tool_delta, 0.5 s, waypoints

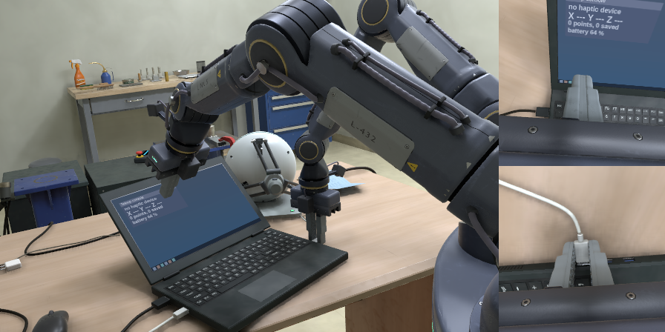R 119 491 1058, 0 100 0, 71 0 -71, 15. L -191 301 923, -41 82 41, 71 0 71, 0. Camera 1262, -2 27 96, 100 8 0

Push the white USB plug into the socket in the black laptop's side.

R498501500500500500521 L500500500
